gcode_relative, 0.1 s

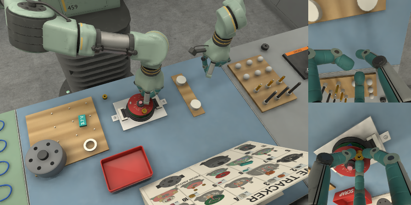R 475 104 61, 0 0 -100, 87 49 0, 14, tips 0 -16 146, 13 7 146, -12 7 145. L 459 358 80, 0 0 -100, -94 -34 -1, 9, tips 0 0 147, 16 -10 108, -16 -10 109. Base. Camera 845 -93 721, -44 27 -86, 40 91 8

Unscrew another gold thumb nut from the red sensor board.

T1 G91 G1 X0.0 Y0.0 Z2.0 A0.0 B0.0 C-1.5 S13.6
T1 M100 (thumb) 0.0 -2.1 1.0
T1 M100 (index) 2.0 1.0 1.0
T1 M100 (middle) -2.1 1.1 1.0
T2 G91 G1 X0.0 Y0.0 Z0.0 A0.0 B0.0 C0.0 S9.5
